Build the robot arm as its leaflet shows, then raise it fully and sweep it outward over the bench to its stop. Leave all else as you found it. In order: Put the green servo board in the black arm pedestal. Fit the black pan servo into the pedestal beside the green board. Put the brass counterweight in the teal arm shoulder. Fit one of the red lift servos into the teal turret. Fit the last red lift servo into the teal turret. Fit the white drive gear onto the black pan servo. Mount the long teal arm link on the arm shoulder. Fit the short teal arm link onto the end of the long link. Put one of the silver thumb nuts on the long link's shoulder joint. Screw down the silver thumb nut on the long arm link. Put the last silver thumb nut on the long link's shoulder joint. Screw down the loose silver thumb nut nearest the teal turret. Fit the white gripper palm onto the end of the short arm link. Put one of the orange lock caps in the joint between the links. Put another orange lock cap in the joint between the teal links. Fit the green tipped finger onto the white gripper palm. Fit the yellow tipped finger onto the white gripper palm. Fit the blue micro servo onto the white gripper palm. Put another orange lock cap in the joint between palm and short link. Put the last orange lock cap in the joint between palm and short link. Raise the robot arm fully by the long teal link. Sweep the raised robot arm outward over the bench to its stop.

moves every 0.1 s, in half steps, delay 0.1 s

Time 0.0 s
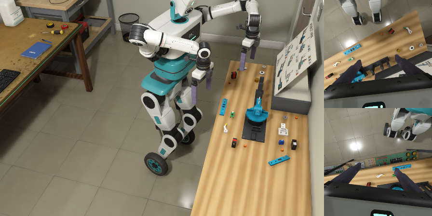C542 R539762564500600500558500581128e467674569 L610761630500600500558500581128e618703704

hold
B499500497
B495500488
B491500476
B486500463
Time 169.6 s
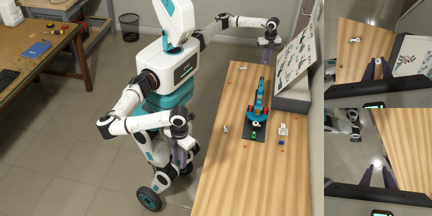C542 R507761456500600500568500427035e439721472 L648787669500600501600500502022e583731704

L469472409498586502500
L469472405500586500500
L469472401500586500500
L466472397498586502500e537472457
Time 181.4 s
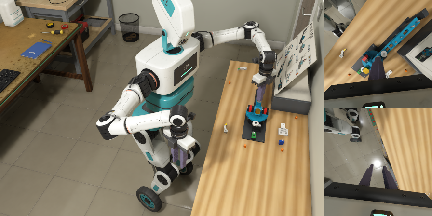C542 R507761456500600500568499427035e439721472 L619782576500600500587500550000e614719651

L502508500500536500500
hold
hold
L502500500
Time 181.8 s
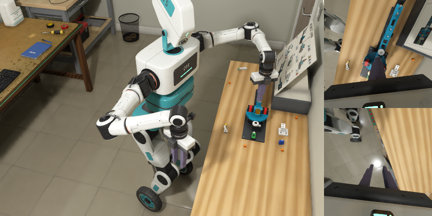C542 R507761456500600500568500427035e439721472 L619782577500600500598500522000e614720651

L502492500500496500500
L502492500500470498500
L500496500500442498500
L500500500500416500500e498490504
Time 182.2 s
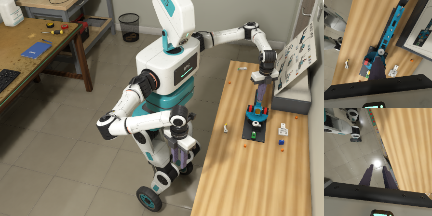C542 R508761456500600500568500427035e439721472 L619780576500600500595500531000e614720651

L500500500500398500500
L500498500500392500500
L500500500500392500500
L500500500500390500500
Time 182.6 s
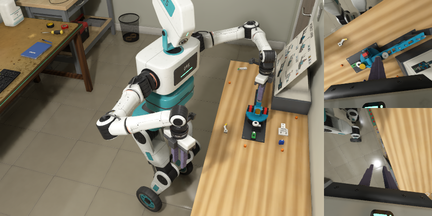C542 R507761456500600500568500427035e439721472 L619780576500600500551499586000e614718651

L500500500500390500500e498490502
L500500500498392500500
L498500500498392500500
L500500500500390500500
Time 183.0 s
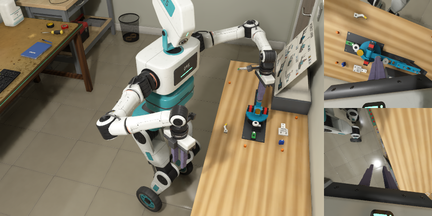C542 R507761456500600500568500427035e439721472 L619780576500600500472500596000e613717651

L500500500500390500500e498490500
L500500500500390500500
L500500502500390500500
L500500500500392500500
